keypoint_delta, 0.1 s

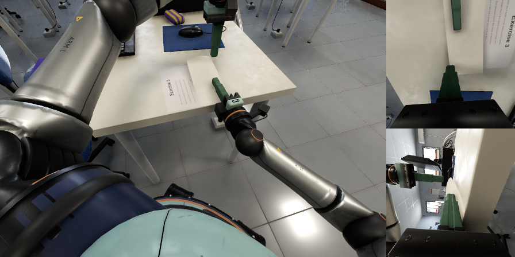R 73 329 401, -28 1 96, 0 100 -1, 0. L 71 288 504, -1 100 2, -97 -1 -26, 0. Camera 1083, 0 83 56, 100 0 0

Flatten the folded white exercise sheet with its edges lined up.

R500514500501499501501508500 L513505460494500499502500501
